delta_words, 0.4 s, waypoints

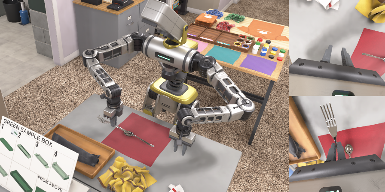R -110 1048 1164, -1 100 1, 50 0 86, 7. L 216 1025 966, 0 100 0, -86 0 52, 30. Base. Camera 1952, 3 59 80, 100 -5 0

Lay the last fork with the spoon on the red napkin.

R right 103 down 11 near 21 cw 1 close 6 B500500500
